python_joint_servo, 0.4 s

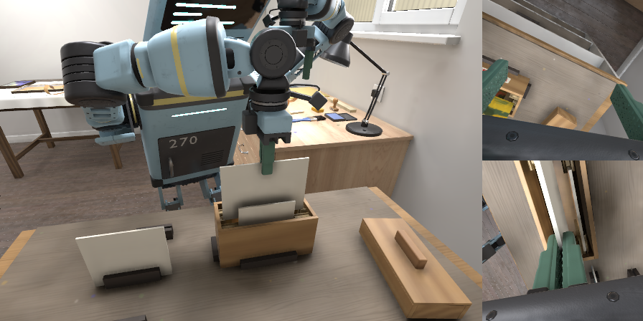R joints 143 3 -97 68 -63 95 -12, 516 27 226, 0 0 -100, 97 -23 0, 3. L joints 6 133 69 115 -35 101 -115, 298 213 348, 0 0 -100, 0 100 0, 110. Torso joints 411. Base. Camera 888 -198 473, -80 37 -48, 42 91 0
right.servo_j([2.499, 0.047, -1.690, 1.181, -1.099, 1.661, -0.206])
right.gripper.move(0.003)
left.servo_j([0.111, 2.327, 1.204, 2.012, -0.610, 1.763, -2.005])
left.gripper.move(0.110)
torso.move(0.411)
base.move(0.000, 0.000, 0.000)

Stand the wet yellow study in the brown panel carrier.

right.servo_j([2.482, 0.056, -1.697, 1.211, -1.111, 1.638, -0.191])
right.gripper.move(0.000)
